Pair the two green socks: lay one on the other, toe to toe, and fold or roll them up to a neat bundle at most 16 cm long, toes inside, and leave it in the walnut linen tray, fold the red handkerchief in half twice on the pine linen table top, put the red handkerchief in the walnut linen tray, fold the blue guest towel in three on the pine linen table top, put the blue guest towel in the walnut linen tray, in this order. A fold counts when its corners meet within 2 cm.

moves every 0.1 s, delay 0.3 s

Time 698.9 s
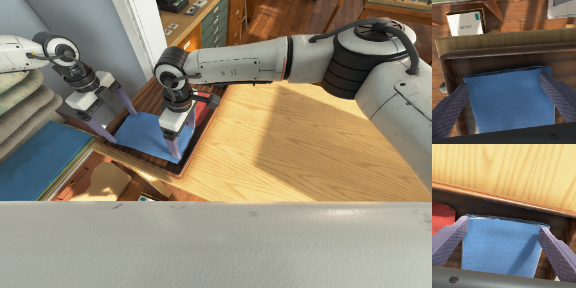C560 R470616323490599499466496406113e550537305 L416618338508600496536501593115e379526278 E500560

R502490496503502504515 L496488502498504496513
R506488495503502506500 L492487503498504495500
R510487492503502505500 L489487505498504494500
R512488490502503505500 L486486506498504494500
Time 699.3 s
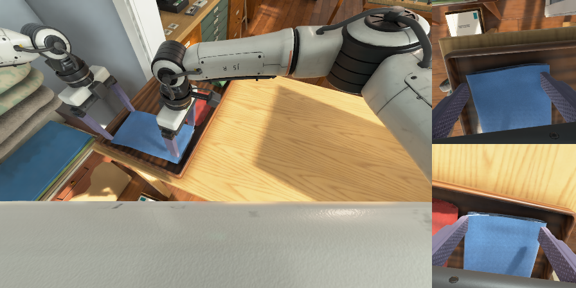C560 R470612322489599502465498406113e551535305 L416613338510599496538500593115e377525277 E500560

R514488489502503505500 L484486506497504495500
R516488488502502505500 L482486506497504495500
R516488488502502505500 L482487506498505495500
R515489489502502505500 L483488506498504495500
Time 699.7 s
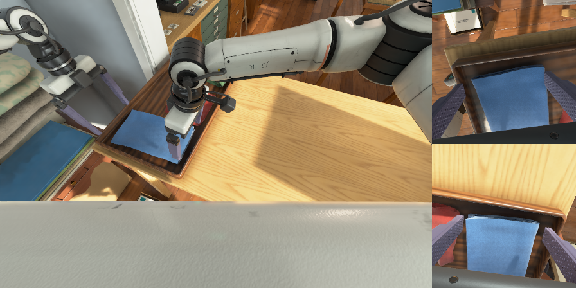C560 R475606318481598507461499408128e562531305 L410607341518598492543499590128e377525276 E500560

R514490490502502505500 L485489507498504495500
R512492492502502505500 L487491505497504495500
R508494493502502504500 L490493503498504496500
R504496496501502502500 L494496502499502498500
